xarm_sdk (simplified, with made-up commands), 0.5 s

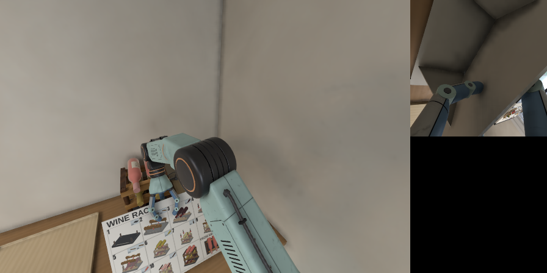R 466 128 217, -51 0 -86, -86 1 51, 26, tips 0 0 142, 28 13 147, -28 13 147. Base. Camera 50 169 743, 80 -41 -44, -45 -89 0
arm.set_servo_cartesian([465.6, 128.4, 216.6, 149.7, 0.0, -90.5])
arm.set_gripper_position(153)
arm.move_thumb(0.0, 0.2, 142.2)
arm.move_index(28.0, 13.3, 147.1)
arm.move_middle(-28.3, 13.2, 146.8)
base.move(0.0, 0.0, 0.0)

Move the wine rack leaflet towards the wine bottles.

arm.set_servo_cartesian([471.9, 128.6, 212.6, 149.9, 0.0, -90.5])
arm.set_gripper_position(159)
arm.move_thumb(0.0, 8.4, 136.5)
arm.move_index(27.1, 8.2, 145.6)
arm.move_middle(-27.2, 8.2, 145.3)
base.move(-0.1, 0.0, 0.0)
